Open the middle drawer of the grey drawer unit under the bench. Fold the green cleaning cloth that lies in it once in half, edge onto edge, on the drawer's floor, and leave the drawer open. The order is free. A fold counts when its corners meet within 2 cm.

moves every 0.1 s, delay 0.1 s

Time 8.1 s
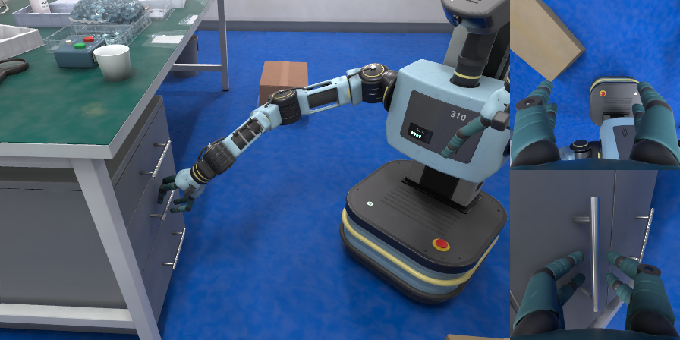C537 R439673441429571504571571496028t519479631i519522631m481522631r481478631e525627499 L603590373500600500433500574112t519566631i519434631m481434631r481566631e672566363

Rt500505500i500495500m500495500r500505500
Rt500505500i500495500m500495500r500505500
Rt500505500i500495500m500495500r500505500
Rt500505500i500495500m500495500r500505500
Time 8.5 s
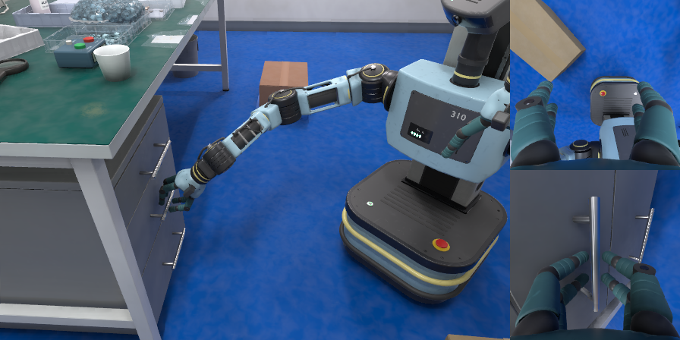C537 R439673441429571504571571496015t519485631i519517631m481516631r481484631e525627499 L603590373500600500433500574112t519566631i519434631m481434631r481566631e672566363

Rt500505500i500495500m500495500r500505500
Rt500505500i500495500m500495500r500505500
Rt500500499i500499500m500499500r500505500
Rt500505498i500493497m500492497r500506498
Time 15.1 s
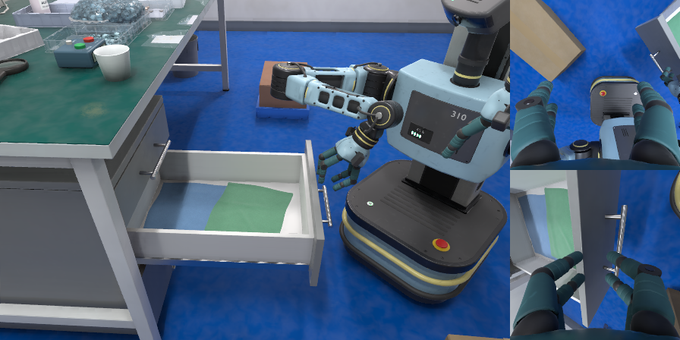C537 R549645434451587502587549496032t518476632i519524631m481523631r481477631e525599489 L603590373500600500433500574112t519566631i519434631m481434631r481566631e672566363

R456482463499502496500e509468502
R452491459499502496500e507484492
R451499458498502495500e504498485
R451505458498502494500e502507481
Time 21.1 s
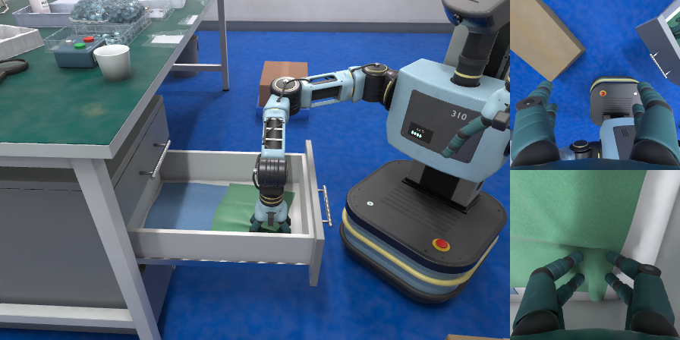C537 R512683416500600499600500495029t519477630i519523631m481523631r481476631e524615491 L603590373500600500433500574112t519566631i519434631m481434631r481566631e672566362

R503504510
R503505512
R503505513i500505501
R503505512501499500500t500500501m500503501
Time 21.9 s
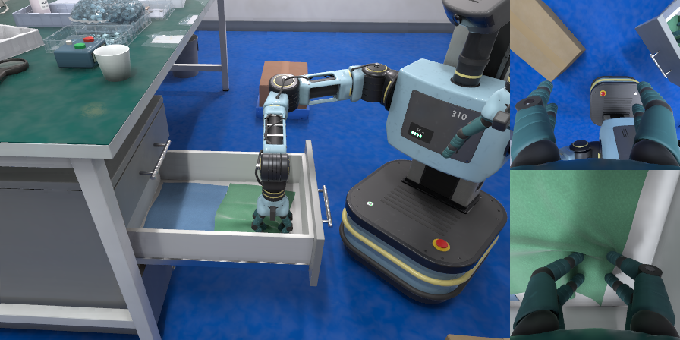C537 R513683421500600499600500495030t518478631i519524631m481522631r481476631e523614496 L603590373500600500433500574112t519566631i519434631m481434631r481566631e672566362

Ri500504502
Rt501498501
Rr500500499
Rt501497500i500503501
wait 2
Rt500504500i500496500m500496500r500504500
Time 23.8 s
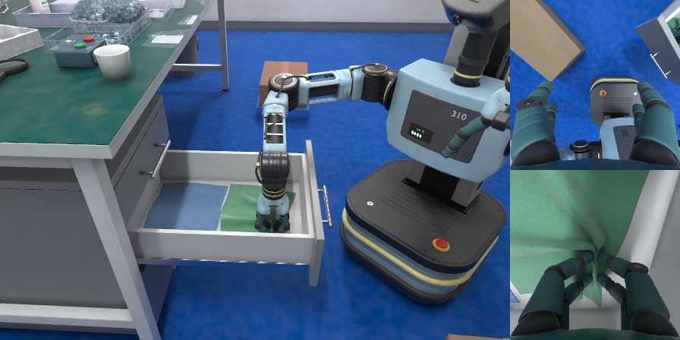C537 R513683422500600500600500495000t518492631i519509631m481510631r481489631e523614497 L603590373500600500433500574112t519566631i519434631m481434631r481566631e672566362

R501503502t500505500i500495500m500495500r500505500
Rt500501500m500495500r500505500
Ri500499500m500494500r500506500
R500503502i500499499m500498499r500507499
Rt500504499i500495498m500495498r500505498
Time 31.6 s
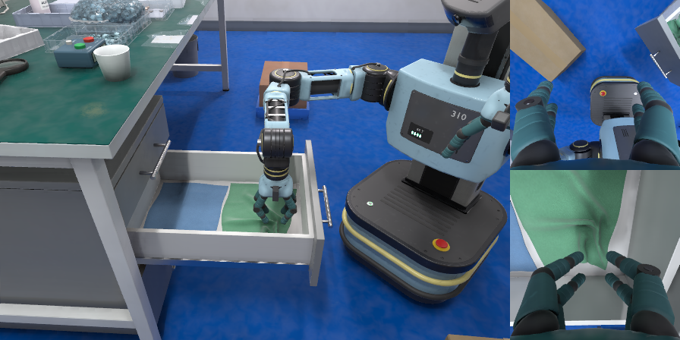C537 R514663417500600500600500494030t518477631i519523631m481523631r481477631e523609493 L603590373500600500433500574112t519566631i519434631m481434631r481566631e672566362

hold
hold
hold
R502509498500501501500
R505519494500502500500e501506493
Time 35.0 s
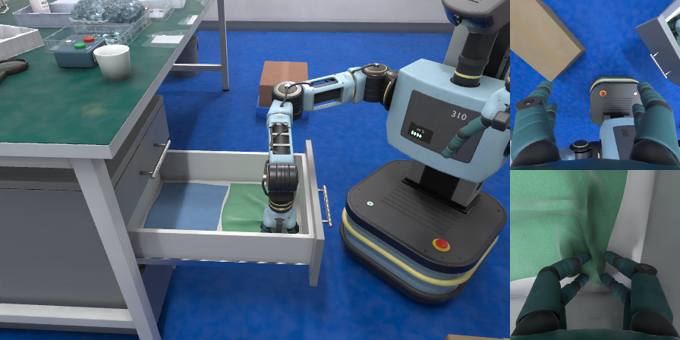C537 R517683411500600500599500490016t518486631i519519631m481515631r481483631e525616486 L603590373500600500433500574112t519566631i519434631m481434631r481566631e672566362

Rt500504500i500494499m500495500
Rt500504500i500494500m500495500r500503501
Rt500504500i500495500m500495500r500503500
Rt500504500i500496500m500495500r500504500
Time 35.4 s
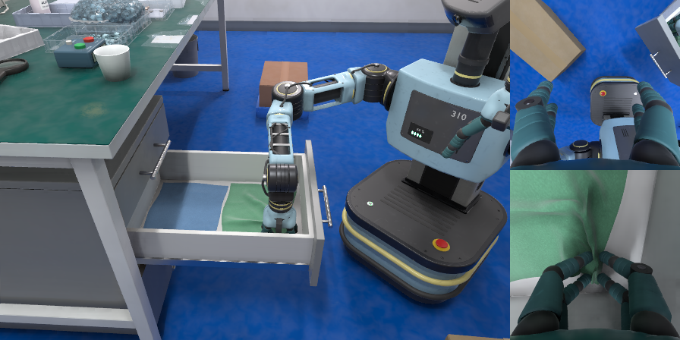C537 R517683411499600500599501490005t518491631i519513631m481510631r481487631e525616486 L603590373500600500433500574112t519566631i519434631m481434631r481566631e672566362

Rt500504500i500495500m500495500r500504500
Rt500504500i500495500m500495500
Rt500505500i500494500m500494500r500505500
Rt500501500i500493499m500493499
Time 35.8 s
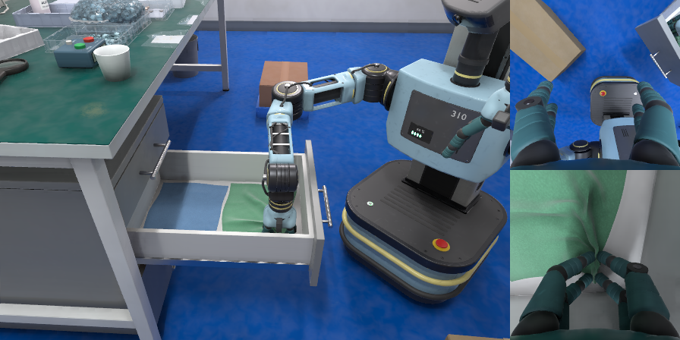C537 R517683411499600500599501490000t518494631i519510632m481507632r481489631e525616486 L603590373500600500433500574112t519566631i519434631m481434631r481566631e672566362

Ri500497498r500506499
Rt500504498i500494497m500494497r500504498
R500503501t500508497i500490496m500490495r500509496
Rt500511495i500485493m500485492r500514493
R500502501t500512495i500482492m500482491r500516493
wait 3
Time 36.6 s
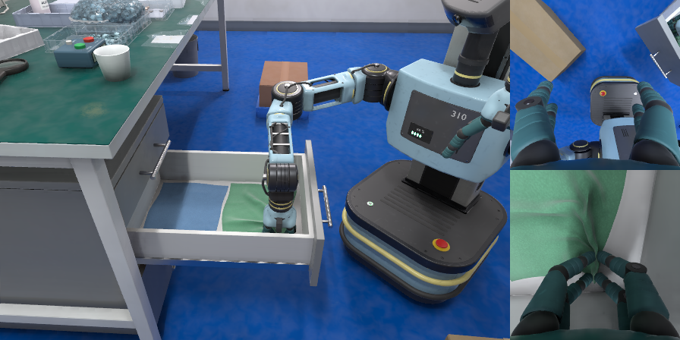C537 R517683411499600500599501490000t518495632i519510632m481506632r481489632e525616486 L603590373500600500433500574112t519566631i519434631m481434631r481566631e672566362

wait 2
R499493501
R496484501
R490473501500499500500
R484466502500498500500
R475464503500497500500
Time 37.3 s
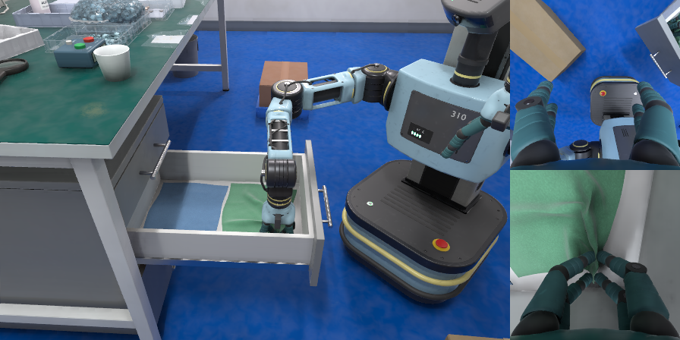C537 R515677411500600500600500490000t518495632i519510632m481506632r481489632e525613487 L603590373500600500433500574112t519566631i519434631m481434631r481566631e672566363

R468466504500496500500
R461474505500495500500
R456483506500494500500
R454495506500493500500
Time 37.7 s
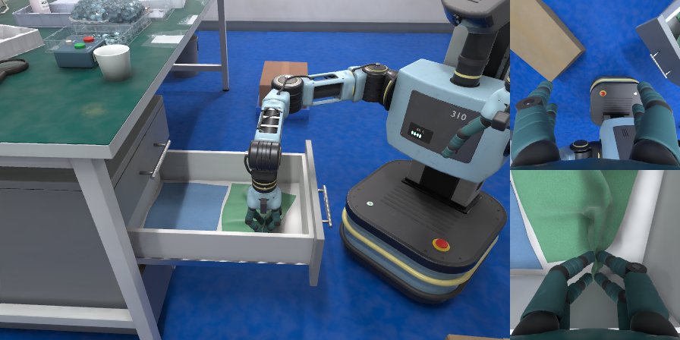C537 R505667412500600500600500495000t518495632i519510632m481506632r481489632e525610486 L603590373500600500433500574112t519566631i519434631m481434631r481566631e672566363

R454506507500494500500
R459519506500495501500
R466528505500496501500
R477530503500497501500
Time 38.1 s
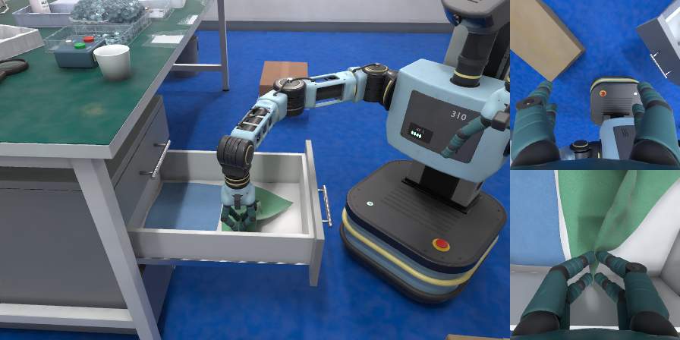C537 R490668414501600500600499502000t518495632i519510632m481506632r481489632e526611481 L603590373500600500433500574112t519566631i519434631m481434631r481566631e672566363

R486528502
R493520501500499502500
R497513501
hold
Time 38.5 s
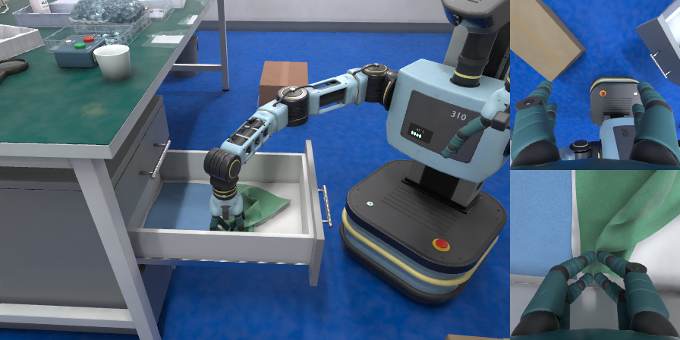C537 R483678415501600500600499505000t518495632i519510632m481506632r481489632e528616476 L603590373500600500433500574112t519566631i519434631m481434631r481566631e672566363

hold
hold
hold
hold
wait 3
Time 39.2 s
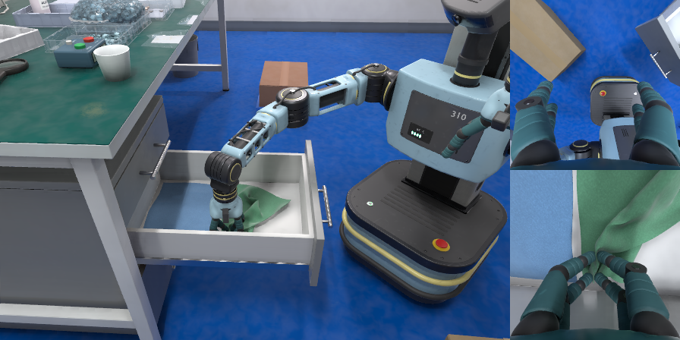C537 R483679415500600500600500505000t518495632i519510632m481506632r481489632e528616477 L603590373500600500433500574112t519566631i519434631m481434631r481566631e672566363

hold
hold
hold
hold
hold
hold
hold
hold
Rm500483492
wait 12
R504493500
R508486500499501500500e495491506
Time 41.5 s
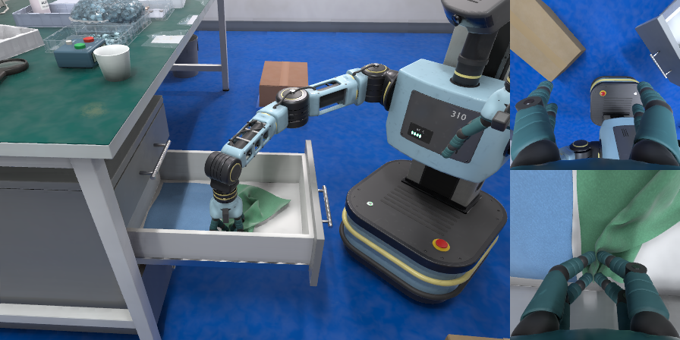C537 R483679415500600500600500505000t518495632i519510632m481506632r481489632e528616477 L603590373500600500433500574112t519566631i519434631m481434631r481566631e672566363

R512477500499502500500
R516471501500503500500
R519466500500503500500
R523465500500504499500
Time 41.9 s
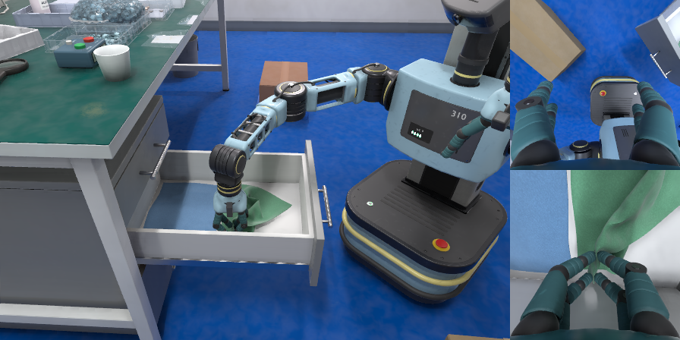C537 R487672415499600500600501503000t518495632i519510632m481506632r481489632e526611482 L603590373500600500433500574112t519566631i519434631m481434631r481566631e672566362

R528469500500505499500
R533474500500507499500
R538481500500508499500
R539488500500508499500e498492512
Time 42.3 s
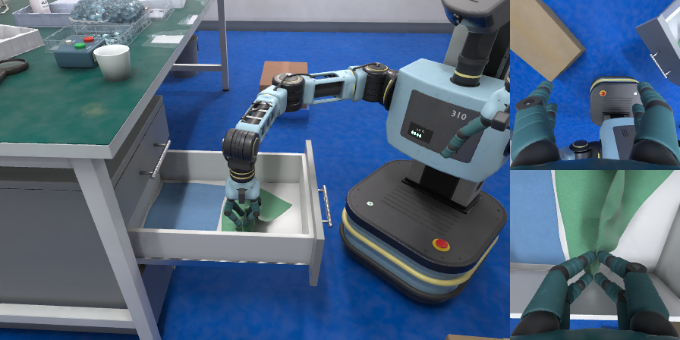C537 R495662415499600499600501497000t518495632i519510632m481506632r481489632e525608486 L603590373500600500433500574112t519566631i519434631m481434631r481566631e672566362

R537502499500507499500e498499506
R534517499501505499500e499505503
R532526499
R527529499500502499500
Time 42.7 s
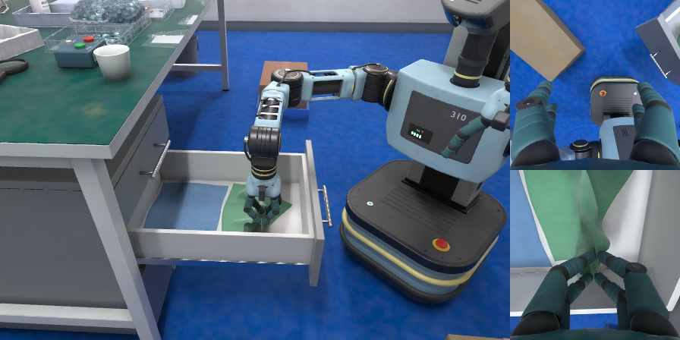C537 R508662414499600499599501489000t518495632i519510632m481506632r481489632e524607490 L603590373500600500433500574112t519566631i519434631m481434631r481566631e672566363

R507522499500500500500
R485514499500497500500
R468510500500495500500
R462510501500494500500
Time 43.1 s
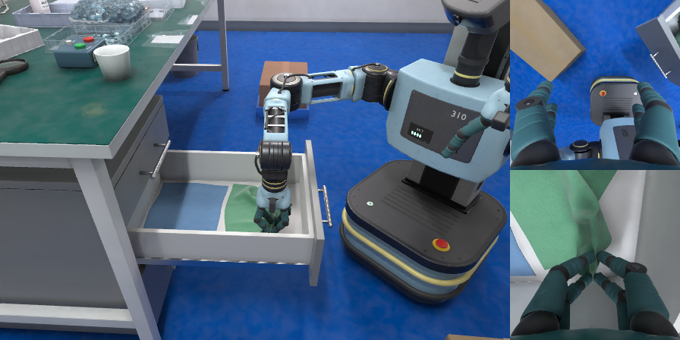C537 R511670414500600500599500489000t518495632i519510632m481506632r481489632e524611489 L603590373500600500433500574112t519566631i519434631m481434631r481566631e672566362

R462514501499495500500
R465517501499495500500
R471517501500496501500
R478515501500497501500
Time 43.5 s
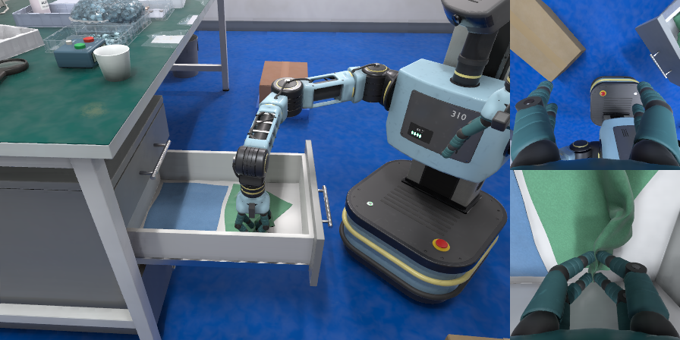C537 R499675414501600500600499495000t518495632i519510632m481506632r481489632e525613486 L603590373500600500433500574112t519566631i519434631m481434631r481566631e672566362

R486511501500498501500
R491506501
R496503501500499501500
hold
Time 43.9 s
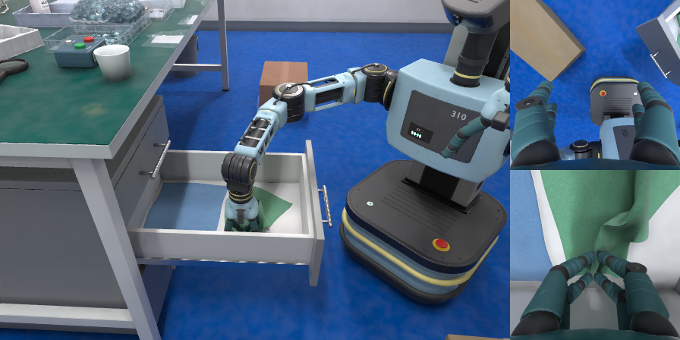C537 R492679414501600500600499498000t518495632i519510632m481506632r481489632e526616483 L603590373500600500433500574112t519566631i519434631m481434631r481566631e672566362

hold
hold
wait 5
R504494500
R509488499500499500500
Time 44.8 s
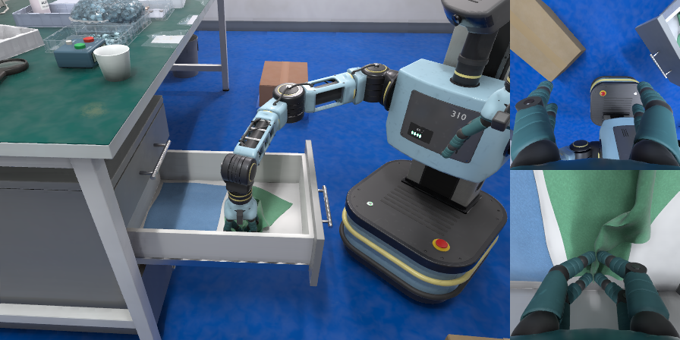C537 R492679414500600500600500499000t518495632i519510632m481506632r481489632e526616483 L603590373500600500433500574112t519566631i519434631m481434631r481566631e672566362

R514481498500498500500
R518477498500498500500
R523476497499497500500e497488507
R528479497500497500500
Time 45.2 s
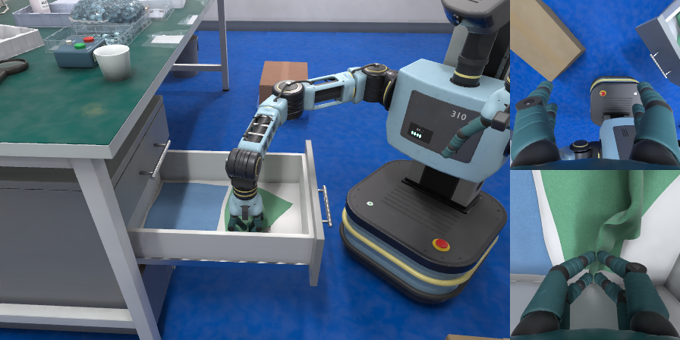C537 R497673414500600500600500500000t518495632i519510632m481506632r481489632e525612485 L603590373500600500433500574112t519566631i519434631m481434631r481566631e672566362

R533484497500497500500
R535490498500497500500
R535500498
R533510498500498499500
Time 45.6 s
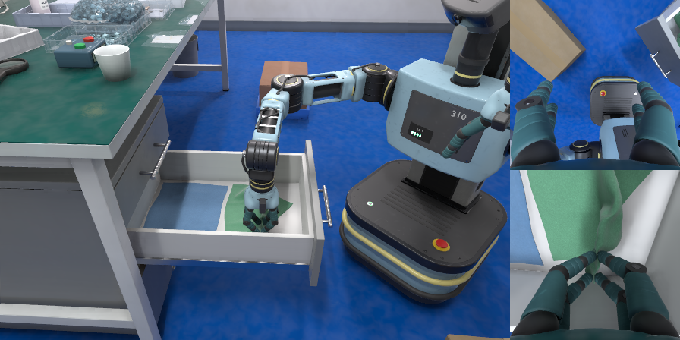C537 R508668412499600499600501504000t518495632i519510632m481506632r481489632e524610488 L603590373500600500433500574112t519566631i519434631m481434631r481566631e672566362

R528518498
R521519498
R503512500500498499500
R484503501500497500500
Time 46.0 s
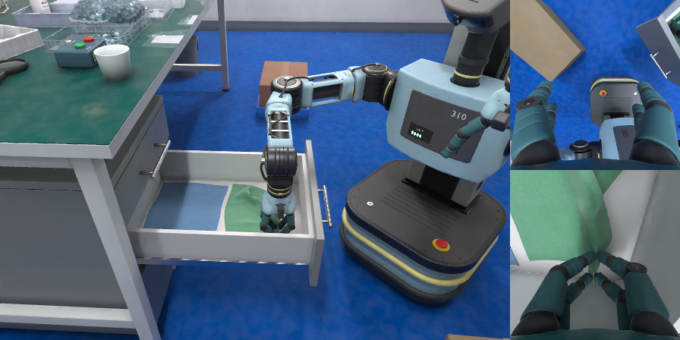C537 R516673412499600499600501505000t518495632i519510632m481506632r481489632e524613488 L603590373500600500433500574112t519566631i519434631m481434631r481566631e672566362

R470500501500496500500
R465502501500496500500
R465507501500496500500
R468510501
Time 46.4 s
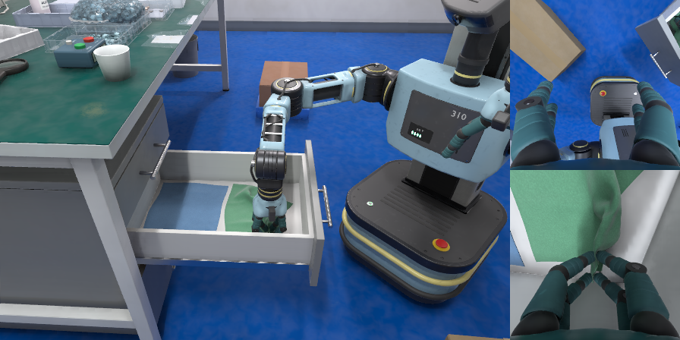C537 R509675412500600500600500509000t518495632i519510632m481506632r481489632e525613487 L603590373500600500433500574112t519566631i519434631m481434631r481566631e672566362

R473511501
R479510501
R486507501
R491504501
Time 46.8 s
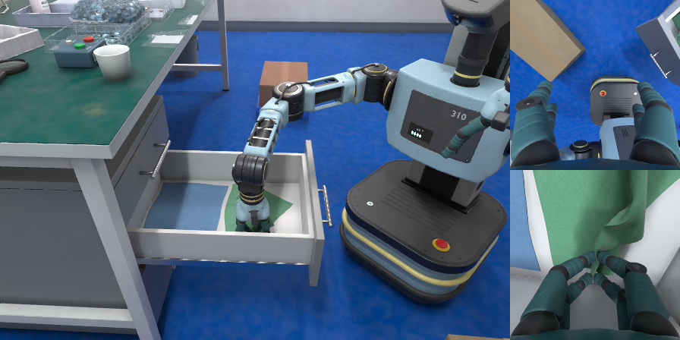C537 R499678412501600500599499512000t518495632i519510632m481506632r481489632e526615483 L603590373500600500433500574112t519566631i519434631m481434631r481566631e672566362

hold
R499500500
hold
hold
hold
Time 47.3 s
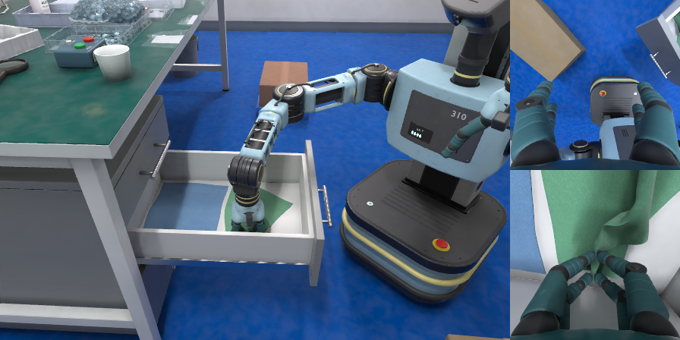C537 R497679412500600500599500512000t518495632i519510632m481506632r481489632e526616483 L603590373500600500433500574112t519566631i519434631m481434631r481566631e672566362

hold
R498500500500499500500
R496502500
R494503500
R493504500
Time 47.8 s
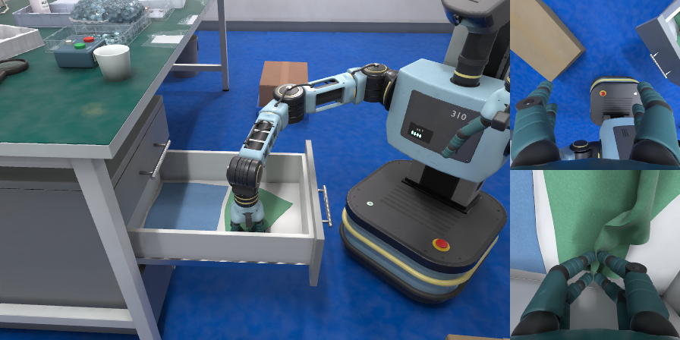C537 R495680412500600500599500513000t518495632i519510632m481506632r481489632e526616482 L603590373500600500433500574112t519566631i519434631m481434631r481566631e672566362

R494503500
R495503500
hold
hold
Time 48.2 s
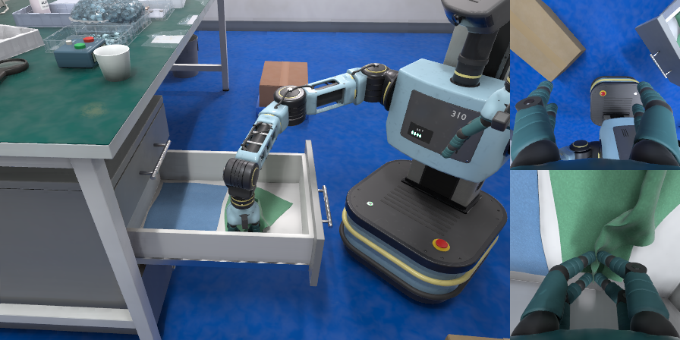C537 R493681412500600500599500513000t518495632i519510632m481506632r481489632e527617481 L603590373500600500433500574112t519566631i519434631m481434631r481566631e672566362

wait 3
Rt500511495i500483492m500484492r500516493
Rt500504497i500489495m500492495r500510495
Rt500494499i500501498m500504498r500500498
Rt500488499i500508499m500512499r500494499
Rt500488499i500510499m500512499r500492499
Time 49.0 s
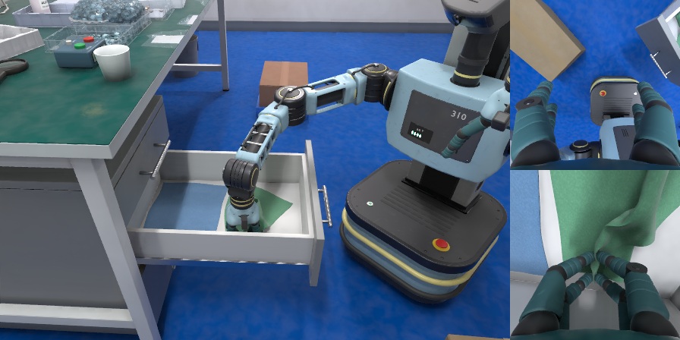C537 R493682412500600500599500513002t518492631i519510631m481508631r481489631e527617480 L603590373500600500433500574112t519566631i519434631m481434631r481566631e672566362

Rt500492500i500508500r500493500
Rt500497500i500503500m500504500
Rr500499500
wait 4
R498500501t500495500i500505500m500505500r500495500
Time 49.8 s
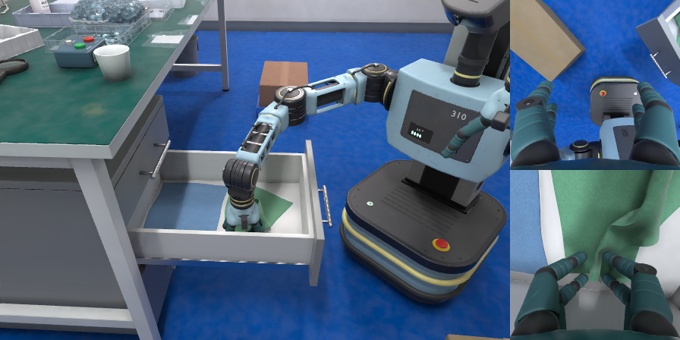C537 R493681412500600500599500513020t518482631i519518631m481518631r481482631e527617480 L603590373500600500433500574112t519566631i519434631m481434631r481566631e672566362

R496500501
R492500501
R490500501500501500500
R487500502
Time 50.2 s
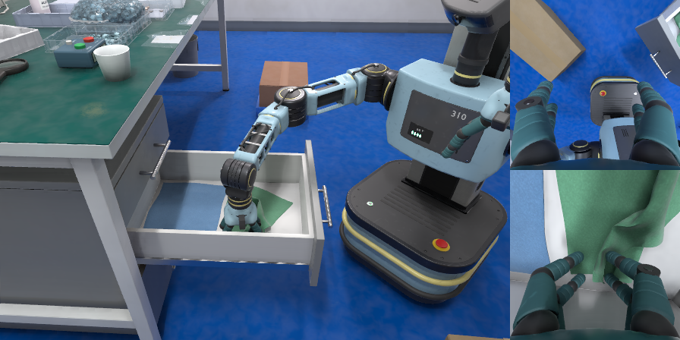C537 R491682412500600500599500513029t518477631i519523631m481522631r481477631e527617480 L603590373500600500433500574112t519566631i519434631m481434631r481566631e672566362

R486500502500502501500
R484500502
R484499502500502501500
R484498502
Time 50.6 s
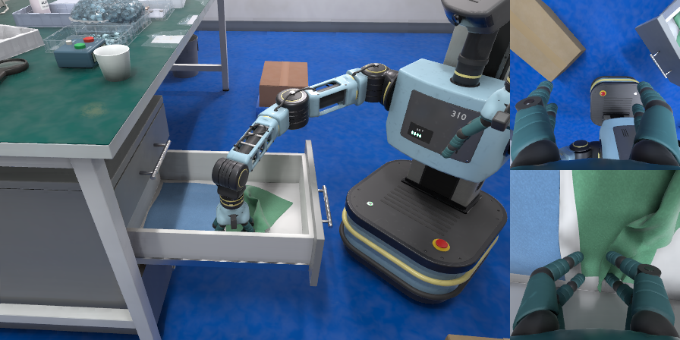C537 R486682413500600500599500510030t518477631i519523631m481523631r481477631e528617477 L603590373500600500433500574112t519566631i519434631m481434631r481566631e672566362

R486496502500502500500
R490492502
R493488503500502501500
R496485503500502501500
